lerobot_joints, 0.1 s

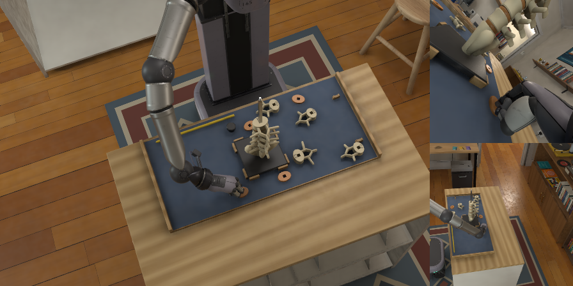R joints 81 44 45 53 25 -49 -123, 566 -228 808, 18 32 -93, 46 81 37, 0, tips 18 37 68, 13 49 107, 5 37 62, -8 33 55. Torso joints 806. Base. Camera 1181 -386 2475, -43 8 -90, 33 94 -7
{"j1.pos": 80.7, "j2.pos": 43.9, "j3.pos": 44.6, "j4.pos": 52.9, "j5.pos": 24.9, "j6.pos": -49.2, "j7.pos": -123.3, "grip.pos": 0, "thumb_x.pos": 18.1, "thumb_y.pos": 37.4, "thumb_z.pos": 67.6, "index_x.pos": 12.9, "index_y.pos": 49.3, "index_z.pos": 106.9, "middle_x.pos": 5.0, "middle_y.pos": 36.7, "middle_z.pos": 62.2, "ring_x.pos": -8.1, "ring_y.pos": 33.4, "ring_z.pos": 55.3, "t1.pos": 806.2, "forward.pos": 0.0, "left.pos": 0.0, "turn_left.pos": 0.0}

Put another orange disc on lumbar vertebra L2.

{"j1.pos": 85.7, "j2.pos": 44.0, "j3.pos": 40.9, "j4.pos": 56.0, "j5.pos": 23.8, "j6.pos": -47.6, "j7.pos": -119.9, "grip.pos": 0, "thumb_x.pos": 18.0, "thumb_y.pos": 37.3, "thumb_z.pos": 67.5, "index_x.pos": 14.0, "index_y.pos": 43.0, "index_z.pos": 105.3, "middle_x.pos": 5.0, "middle_y.pos": 36.7, "middle_z.pos": 62.1, "ring_x.pos": -8.1, "ring_y.pos": 33.4, "ring_z.pos": 55.2, "t1.pos": 808.2, "forward.pos": 0.0, "left.pos": 0.1, "turn_left.pos": 0.0}
